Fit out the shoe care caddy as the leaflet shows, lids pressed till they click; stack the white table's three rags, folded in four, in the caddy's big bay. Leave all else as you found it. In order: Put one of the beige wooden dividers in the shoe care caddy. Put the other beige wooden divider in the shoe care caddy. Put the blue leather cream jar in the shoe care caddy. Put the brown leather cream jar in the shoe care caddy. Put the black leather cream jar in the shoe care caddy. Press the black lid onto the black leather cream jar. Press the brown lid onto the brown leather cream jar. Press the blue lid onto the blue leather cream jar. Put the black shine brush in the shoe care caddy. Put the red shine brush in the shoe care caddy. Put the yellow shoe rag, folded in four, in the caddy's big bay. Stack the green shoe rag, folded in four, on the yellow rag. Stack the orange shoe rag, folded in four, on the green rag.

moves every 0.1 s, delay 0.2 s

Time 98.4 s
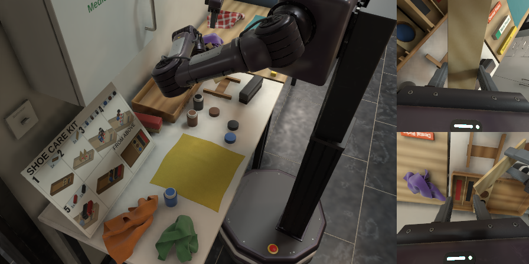C548 R517694574491600503479501402043e590602594 L521726540541579546583447518057e485653436

R498501482 L501494498508491489500
R497501483500500499504e485497495 L501494499508492490500
R497501483 L501494499508492490500
R497501483500500499500 L500495498507491490500
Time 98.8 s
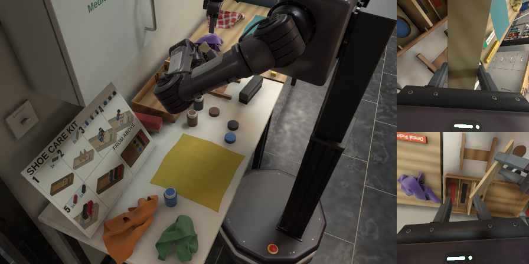C548 R516695566493600502479500402039e585602593 L521724540545566560570432522057e487658425

R497501482 L500495498507491490500
R497501482500500499500 L501494499508491489500
R498501483 L500494499508491489500
R497501483499500499497 L500494498507491490500
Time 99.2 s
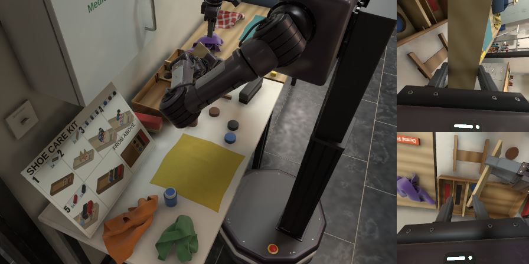C548 R514696559495600502479501402037e579602591 L521722539546551573555420522057e491663416

R497501483499500499500 L500494499507491490500
R497501483500500499506 L500495499508492490500
R498501483500500499500 L499495498508491490500
R498501483e487497492 L499494498507491490500
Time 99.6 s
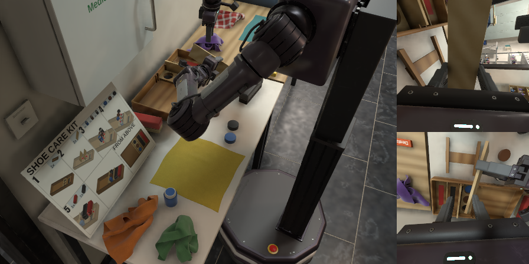C548 R512697552497600501479500402036e573602588 L521719539542535584538410519057e497668409

R498501483500500499500e486497491 L500493498508491490500
R498500483e486503492 L500494498508491490500
R498501484499500499500e488503493 L499495498507491489500
R498501487499500499503 L499495499507492490500
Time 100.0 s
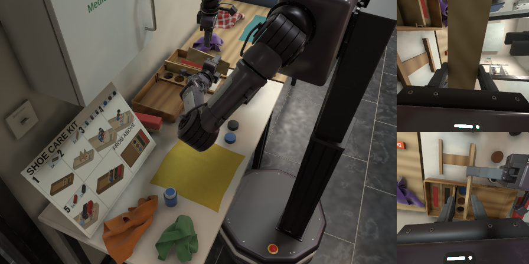C548 R511697544498600501479501402033e567602585 L520717538534519592521403512057e504672404

R499500490 L499495499507493491500
R500500493 L499495499506494493500
R500500497 L500497499503496496500
R500499499500500500503 L501499499501498498500
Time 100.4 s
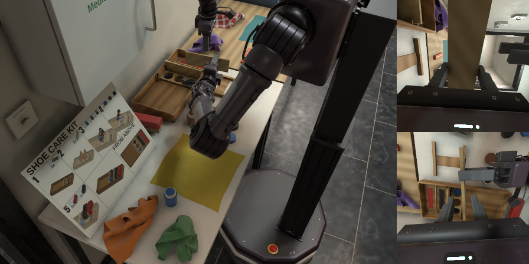C548 R510698538500600500479500402033e563602582 L519715538524504597505400503057e511676402

R501499499500500500496
L501499500
hold
hold
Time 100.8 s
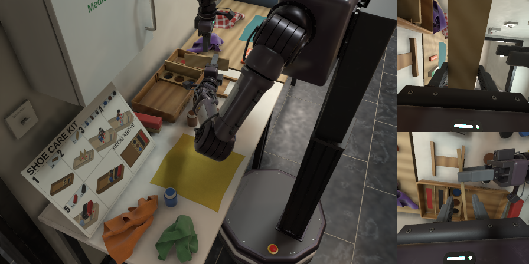C548 R510698538500600500479500402032e562603582 L519714538521500598500400500057e513678401

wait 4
R501500501 L501500500
hold
hold
L501499500
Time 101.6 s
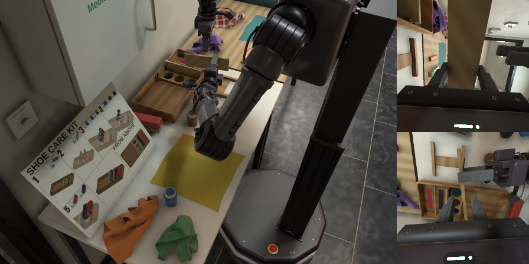C548 R510698538500600500479500402032e562603582 L519714538521500598500400500057e513678401

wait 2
R501500499
R502502499500500500503
R502508500
R502513500500499500500
R502517499500499500495
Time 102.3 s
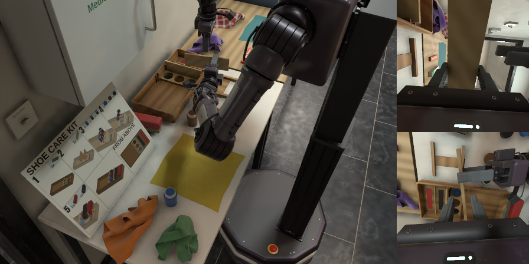C548 R510698538500600500479500402032e562603582 L519714538521500598500400500057e513678401

R501519499
R501519499
R501517500500500500505
R502514500
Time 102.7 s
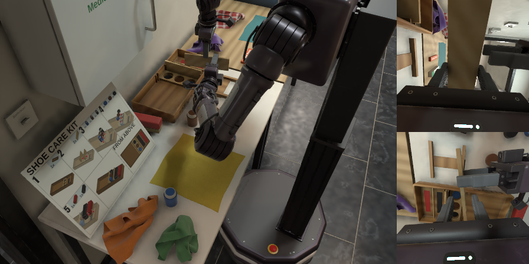C548 R510706538500600500480500402035e561607582 L519714538521500598500400500057e513678401

R501511500
R501507500
hold
R501500499
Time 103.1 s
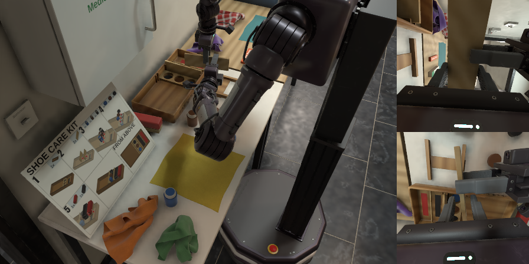C548 R510713538500600500480500402030e560611581 L519714538521500598500400500057e513678401

hold
hold
R501499499500500500470
hold
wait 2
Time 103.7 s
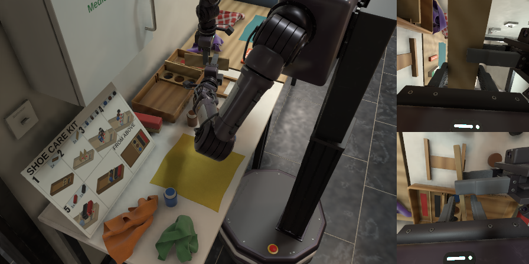C548 R510714538500600500480500402030e559612581 L519714538521500598500400500057e513678401

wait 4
L501499500500500500515
hold
hold
hold
